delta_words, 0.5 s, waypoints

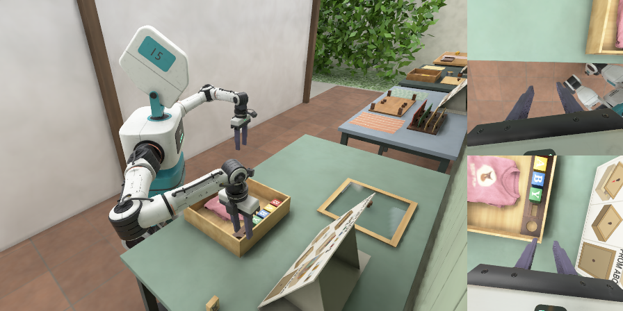R 16 671 683, 10 99 11, 77 -1 -64, 42. L 24 665 1323, 0 100 0, -53 -1 -85, 60. Base. Camera 801, -1 48 88, 100 3 0

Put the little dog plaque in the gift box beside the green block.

R left 81 down 13 near 155 tipnear 6 ccw 1 tipleft 5 L right 0 B500500500
